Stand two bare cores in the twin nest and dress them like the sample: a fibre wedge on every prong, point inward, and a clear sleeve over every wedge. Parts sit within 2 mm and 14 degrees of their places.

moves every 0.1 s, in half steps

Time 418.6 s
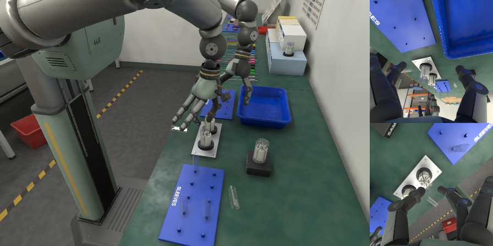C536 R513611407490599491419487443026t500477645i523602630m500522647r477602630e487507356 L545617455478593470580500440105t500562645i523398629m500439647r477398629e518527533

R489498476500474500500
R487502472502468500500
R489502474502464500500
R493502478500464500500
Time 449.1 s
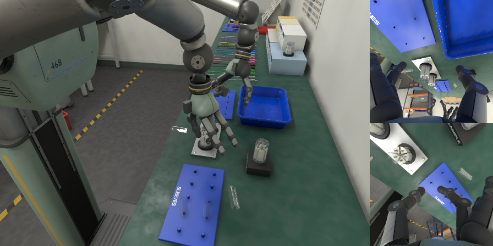C536 R511611385507600494562491422025t500477645i523603629m500520647r477601631e479504331 L545617455478593470580500440105t500562645i523398629m500439647r477398629e497524506

L498498504
hold
hold
hold
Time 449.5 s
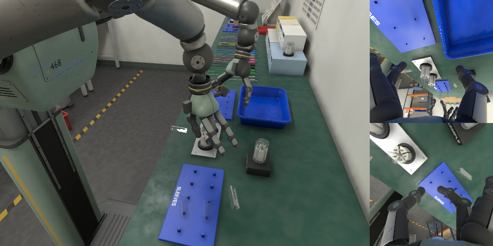C536 R511611385507600494562491422025t500477645i523603629m500520647r477601631e479504331 L545618455478593470580500440105t500562645i523398629m500439647r477398629e497524506

hold
hold
hold
hold
R496498488t500501500
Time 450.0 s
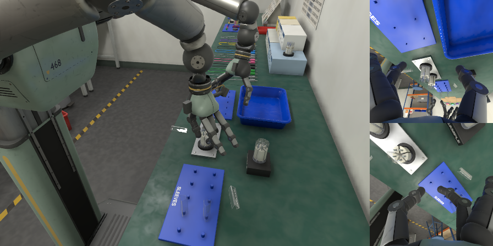C536 R511611385507600494562491422025t500477645i523603629m500520647r477601631e479504331 L545617455478593470580500440105t500562645i523398629m500439647r477398629e497524506

R495500474500498500500t500498500m500503500
R496502448500496500500
R497504426500494500500
R497506414500490500500
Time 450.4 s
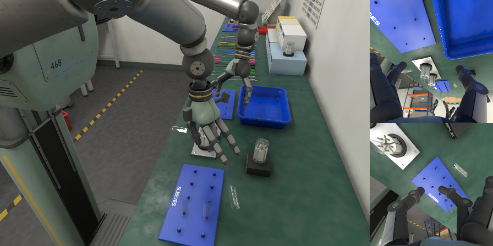C536 R511611375507600494564491424029t500476646i523603629m500523647r477601631e477503322 L545617455478593470580500440105t500562645i523398629m500439647r477398629e497524506

R495508408498488500500
R493508412498490500500
R495510412498490500500
R495508412500490500500
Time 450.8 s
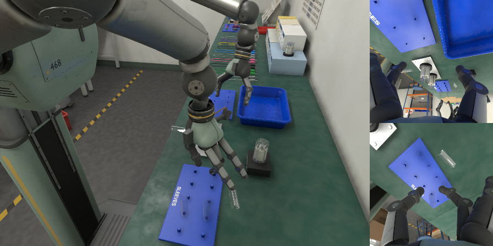C536 R511614356508599493570490430030t500476646i523603629m500523647r477601631e472503308 L545617455478593470580500440105t500562645i523398629m500439647r477398629e497524506

R495506418500490500500
R496510436498492498500
R497514458
R497512474500498500500
